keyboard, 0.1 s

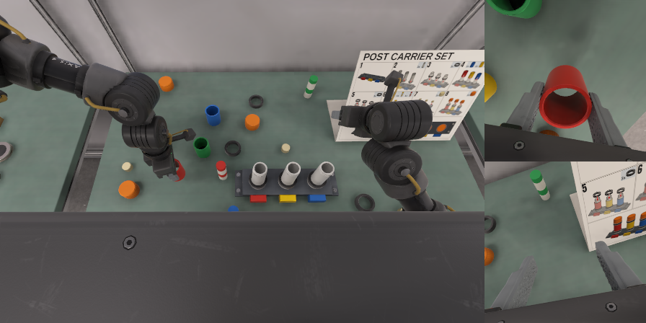R 295 498 363, 5 78 62, 100 0 -9, 72. L -208 618 256, 0 100 0, 26 0 -96, 51. Base. Camera 713, 0 91 41, 100 0 0

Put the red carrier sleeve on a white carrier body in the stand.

L> d14 r14 s1 x9
